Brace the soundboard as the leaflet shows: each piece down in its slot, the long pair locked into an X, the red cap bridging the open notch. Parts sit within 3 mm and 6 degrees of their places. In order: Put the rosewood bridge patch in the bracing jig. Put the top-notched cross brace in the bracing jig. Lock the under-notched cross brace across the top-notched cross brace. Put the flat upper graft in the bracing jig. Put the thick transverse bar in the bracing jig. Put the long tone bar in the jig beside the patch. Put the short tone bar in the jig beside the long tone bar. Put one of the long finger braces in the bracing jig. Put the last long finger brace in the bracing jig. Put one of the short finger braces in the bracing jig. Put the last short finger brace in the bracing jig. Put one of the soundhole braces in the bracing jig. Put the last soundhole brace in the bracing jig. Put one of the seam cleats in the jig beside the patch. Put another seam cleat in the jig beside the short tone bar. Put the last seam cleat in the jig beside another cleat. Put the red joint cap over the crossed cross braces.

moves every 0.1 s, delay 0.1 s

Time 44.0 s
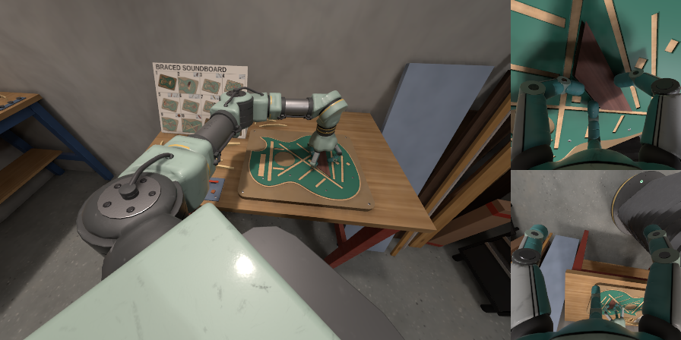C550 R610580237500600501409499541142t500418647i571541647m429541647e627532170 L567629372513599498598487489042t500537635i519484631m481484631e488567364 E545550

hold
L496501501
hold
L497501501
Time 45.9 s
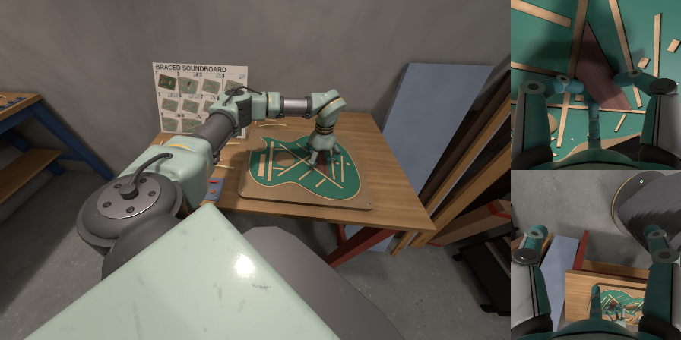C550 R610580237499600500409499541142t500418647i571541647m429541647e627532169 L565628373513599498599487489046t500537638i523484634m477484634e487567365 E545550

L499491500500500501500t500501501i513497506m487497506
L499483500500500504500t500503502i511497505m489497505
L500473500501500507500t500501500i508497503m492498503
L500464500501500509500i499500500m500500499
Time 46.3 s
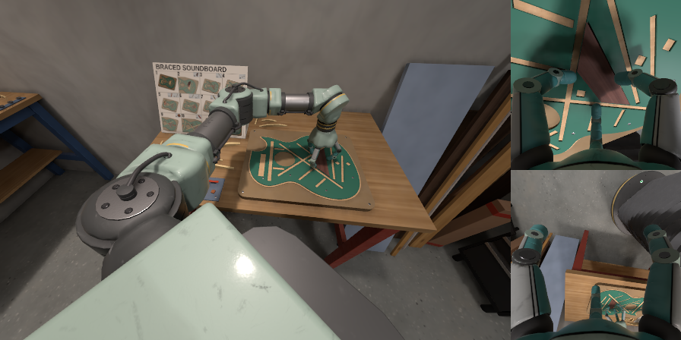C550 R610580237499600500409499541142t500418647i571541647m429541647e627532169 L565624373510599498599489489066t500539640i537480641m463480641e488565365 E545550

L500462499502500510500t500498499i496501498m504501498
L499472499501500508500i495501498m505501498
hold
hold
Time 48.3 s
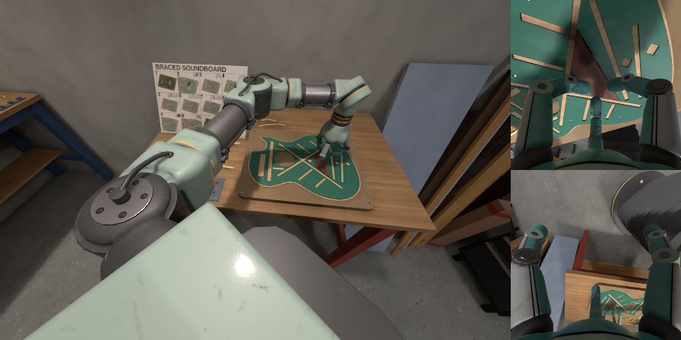C550 R610580236499600500409499541142t500418647i571541647m429541647e627532169 L570620372499600500599501489023t500525633i514492633m486492633e500557361 E545550

L499511499t500489500i497502500m503502500
L499509499t500499500i498501499m502501499
L499507499t500498498i494503497m505503497
L500506499t500495500i499500500m501500500
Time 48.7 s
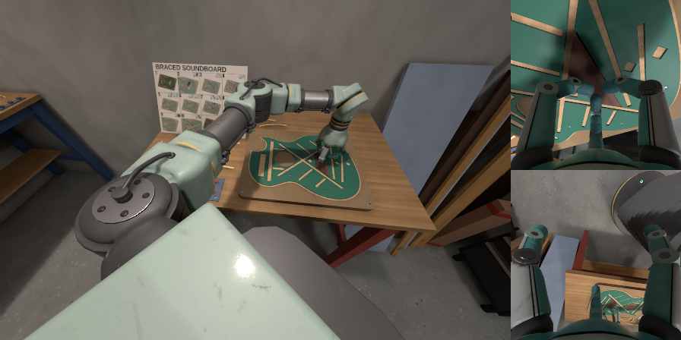C550 R610580236499600500409499541142t500418647i571541647m429541647e627532169 L570624372499600500599501489013t500519633i510494632m490494632e500560361 E545550

Lt500495501i501499501
Lt500495501
Lt500500499i500500499m500501500
Lt500498498i496502498m503502498
Lt500498500i501500500m499500500
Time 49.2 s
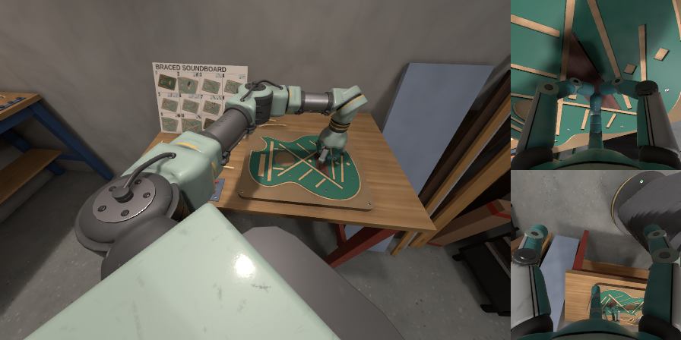C550 R610580236499600500409499541142t500418647i571541647m429541647e627532169 L570626372499600500599501489008t500514633i510494632m491494632e501561361 E545550

hold
L497501500
L496504500
L496506500
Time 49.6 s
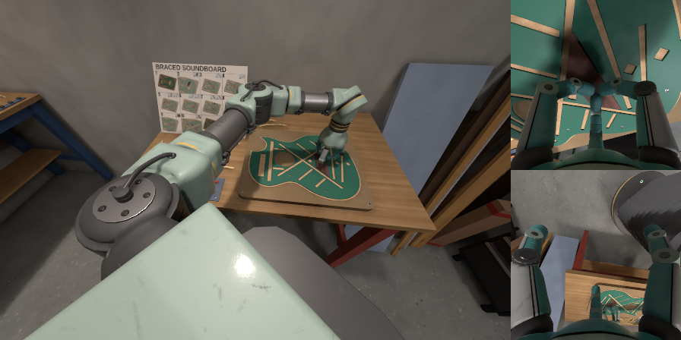C550 R610580236499600500409499541142t500418647i571541647m429541647e627532169 L570626372499600500599501489007t500512632i510494632m490495632e501561361 E545550

L497505499
L497504499
hold
L497501499
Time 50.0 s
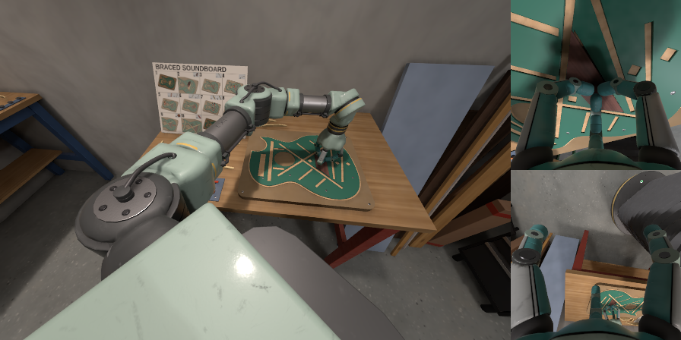C550 R610580236499600500409499541142t500418647i571541647m429541647e627532169 L570628372499600500599501489008t500512632i510494632m490494632e500562361 E545550

L497501499
hold
hold
L499500499
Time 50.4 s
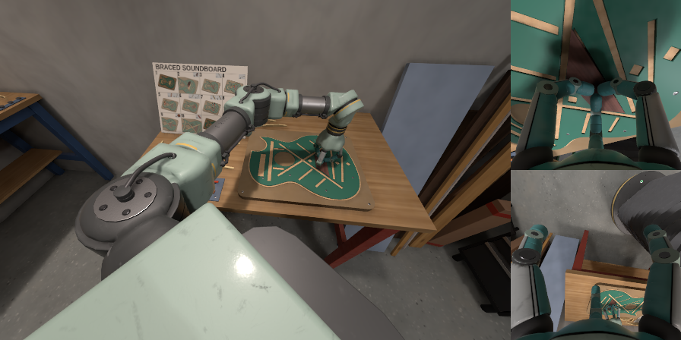C550 R610580236499600501409499541142t500418647i571541647m429541647e627532169 L569629372500600500599500489008t500512632i510495632m490494632e499563361 E545550

L500501499i500499501
L501501499
L501501499
L501501498
L500501497
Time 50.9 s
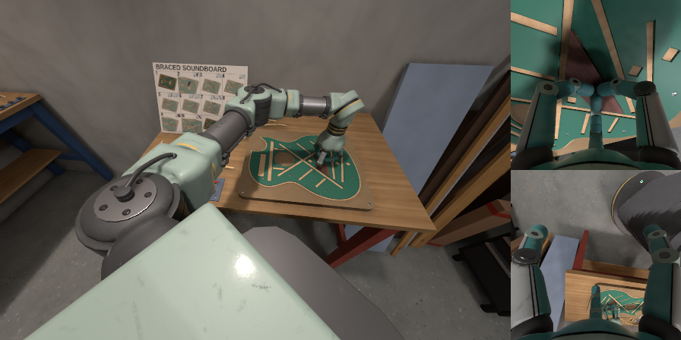C550 R610580237500600501409499541142t500418647i571541647m429541647e627532169 L570629372500600500599500489007t500511632i510494632m490494632e500563361 E545550

hold
L498500499
L498500501i500501501
L498500502
Lt500501501
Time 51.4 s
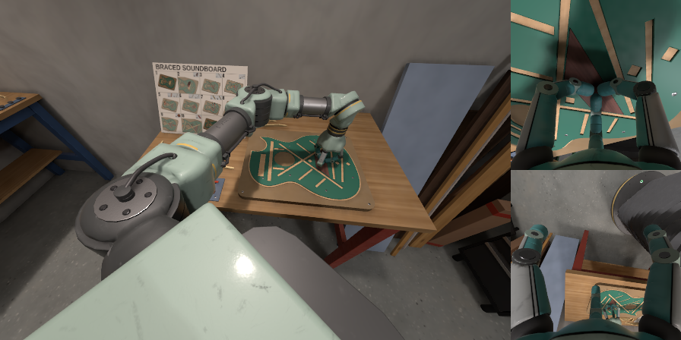C550 R610580237499600500409499541142t500418647i571541647m429541647e627532169 L570629371499600500599500489007t500511632i510494632m490494632e500563361 E545550

L498500500
L498499499
L498498499i502500501
L498496499
L499492499
L499486499
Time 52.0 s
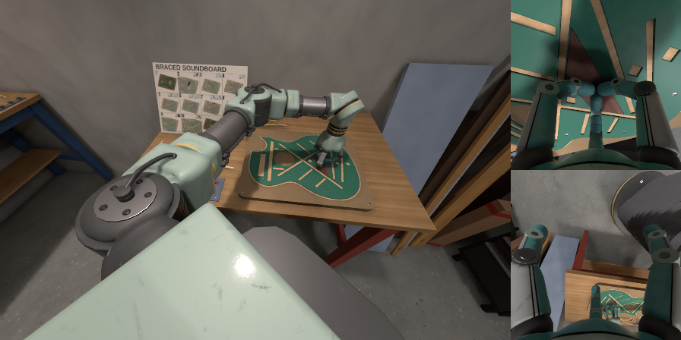C550 R610580237499600500409499541142t500418647i571541647m429541647e627532169 L570629371499600500599501489007t500512633i510495633m490494632e500563361 E545550

L500478500
L500472502
L502470504t500499500
L503472506
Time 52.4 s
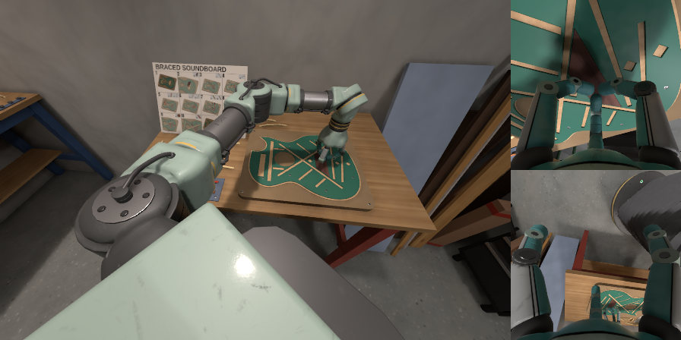C550 R610580236499600500409499541142t500418647i571541647m429541647e627532169 L570623372499600500599501489008t500512633i511495633m490494632e500559361 E545550

L502477505
L501483503
L500490501
hold
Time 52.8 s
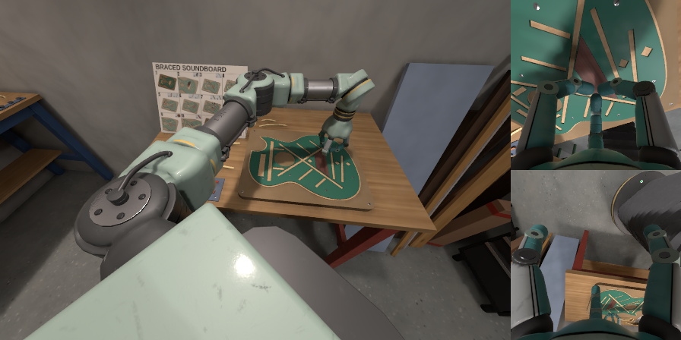C550 R610580236499600500409499541142t500418647i571541647m429541647e627532169 L571615373499600500599501489007t500511633i511495633m490494632e501554361 E545550

hold
hold
Lt500501500i500499500m500499501
Lt500509506i507495506m493496506
Lt500526514i525485515m474485516
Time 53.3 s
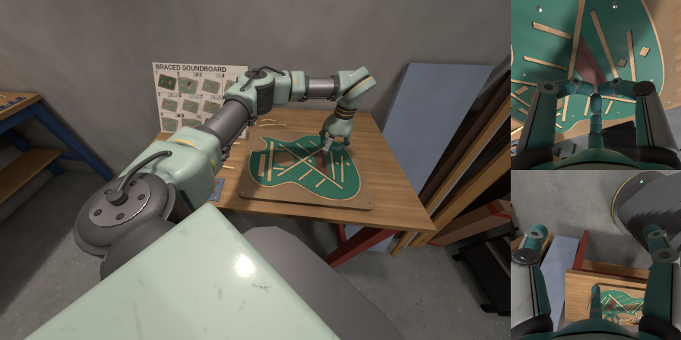C550 R610580236499600500409499541142t500418647i571541647m429541647e627532169 L571614374499600500599501489008t500512633i511494633m490494633e501554361 E545550

Lt500550516i541476517m459476517
Lt500551510i545474509m455474509
Lt500537500i537479499m464479499
Lt500520497m478487496
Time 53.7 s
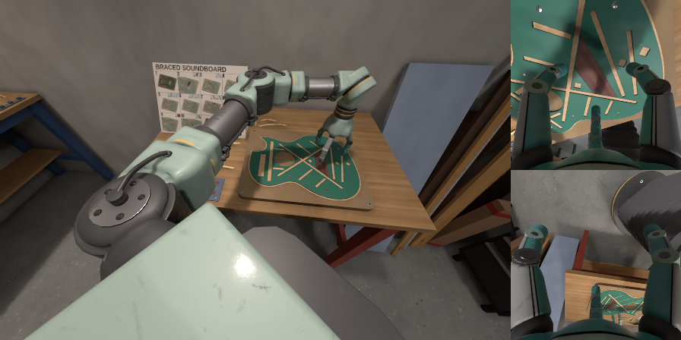C550 R610580236499600500409499541142t500418647i571541647m429541647e627532169 L571614374499600500599501489111t500565651i555468651m446469651e501554361 E545550

Lt500510497i511494496m488493497
Lt500507498i505497498
Lt500505499m498499499
Lt500503499
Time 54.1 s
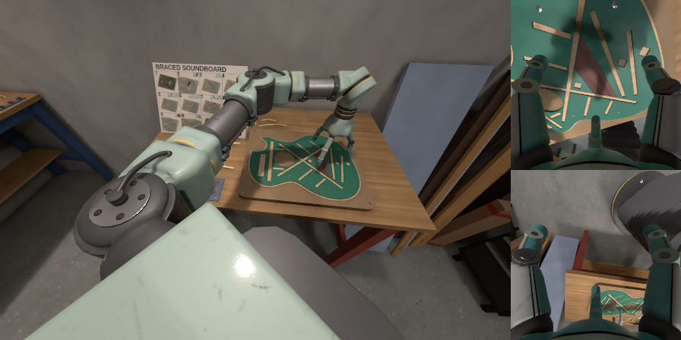C550 R610580236499600500409499541142t500418647i571541647m429541647e627532169 L571614374499600500599501489142t500580647i570460647m429459647e501554361 E545550

L496498500500499500500t500495500i496502500m504502500
L481498499500494500500t500488500i489506500m510506500
Re501500501 L463498498500487500500t500488500m510506500e464507512
L440499498500480499500t500491499i491505499m509505499
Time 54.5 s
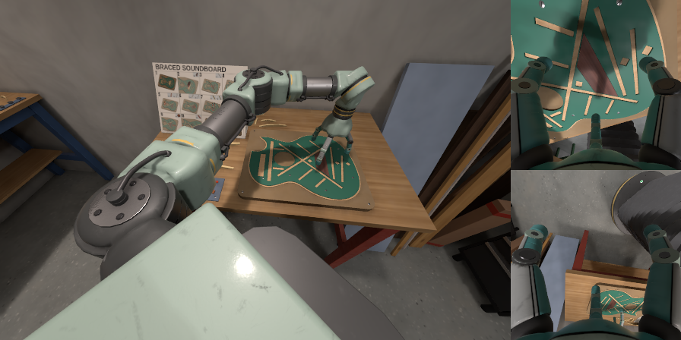C550 R610580236499600500409499541142t500418647i571541647m429541647e627532169 L568614373499600500600501492131t500573647i563463647m436463647e500553362 E545550

L423500498500474499500t500494499i491505499m509505499
L414500498500471500500t500495500i490506500m510506500
L412501498500470500500t500495500i489506500m510506500
L413500497500470501500t500493500i489507500m511506500
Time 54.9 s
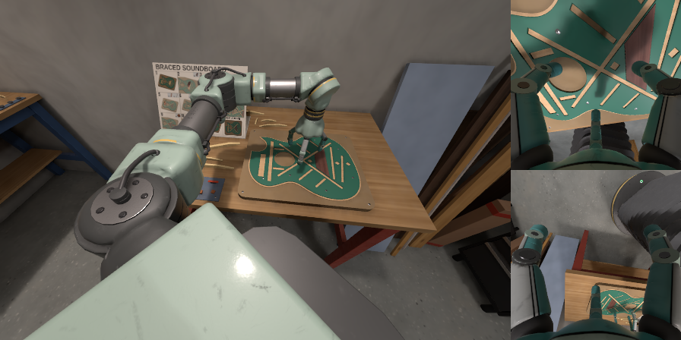C550 R610580236499600501409499541142t500418647i571541647m429541647e627532169 L544615373500600500598500521107t500565647i552470646m448470647e477557367 E545550

L414499497500469501500t500492500i489506500m510506500
L415497497499469501500t500492500i489506500m510506500
L415496497499469500500t500492500i489506500m510506500
L414497497499470500500t500491500i490506500m510506500
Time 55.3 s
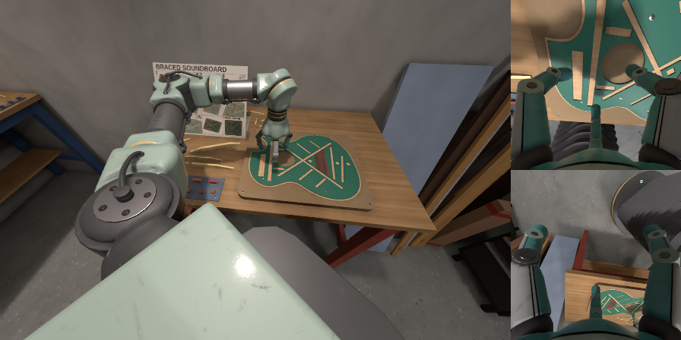C550 R610580237499600500409499541142t500418647i571541647m429541647e628532169 L516615372500600500584500554082t500555647i539477646m460477647e449558366 E545550

L413497497500470500500t500491500i490506500m510506500
L413498498500470501500t500488500i496503500m504502500
L414498498500469501500t500488500i496502500m504502500
L413499497499469501500t500488500i498501500m503502500
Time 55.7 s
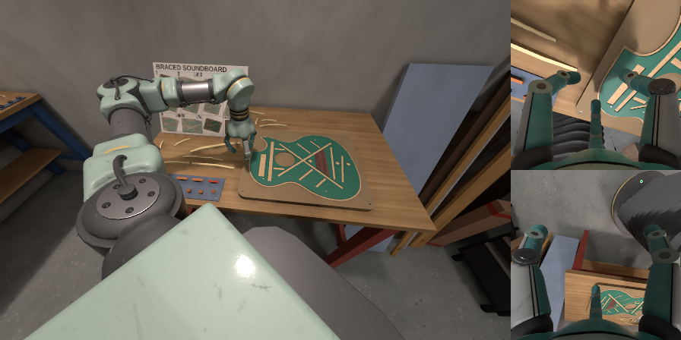C550 R610580237500600500409499541142t500418647i571541647m429541647e628532169 L487614372500600500560500580059t500542647i529483646m469482647e422557355 E545550

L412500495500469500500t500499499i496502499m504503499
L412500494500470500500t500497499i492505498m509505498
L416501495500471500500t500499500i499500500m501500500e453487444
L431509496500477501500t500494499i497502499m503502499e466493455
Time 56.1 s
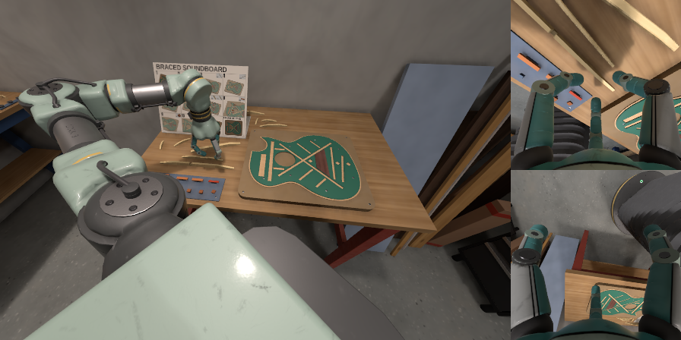C550 R610580237500600500409499541142t500418647i571541647m429541647e628532170 L458614371500600500528500596045t500536646i524486645m475486646e399551337 E545550

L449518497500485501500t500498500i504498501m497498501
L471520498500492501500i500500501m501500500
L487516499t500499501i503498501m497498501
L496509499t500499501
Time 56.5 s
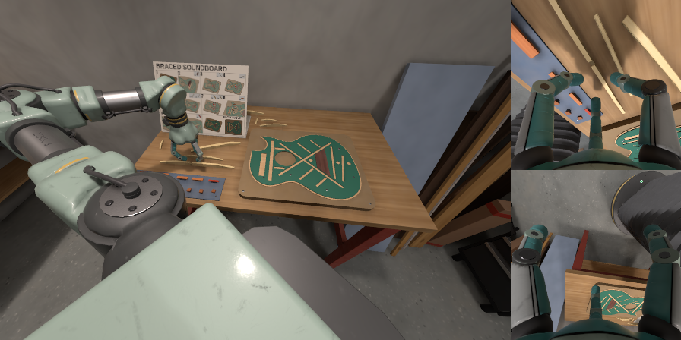C550 R610579237500600500409499541142t500418647i571541647m429541647e628532170 L442619371500600500511500599045t500533646i525485646m475485646e390549324 E545550

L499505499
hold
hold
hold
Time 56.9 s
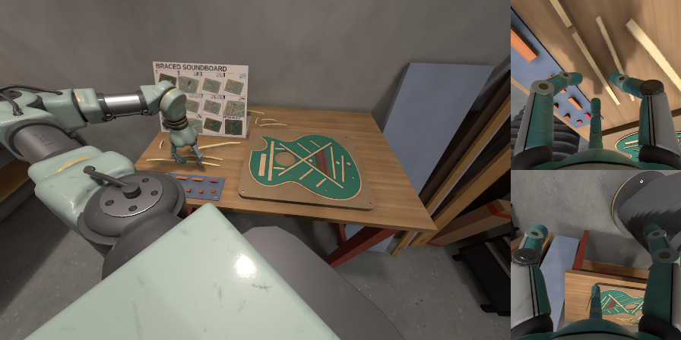C550 R610579237500600500409499541142t500418647i571541647m429541647e628532170 L441621370499600500510500600047t500532647i527484646m473484646e390549324 E545550

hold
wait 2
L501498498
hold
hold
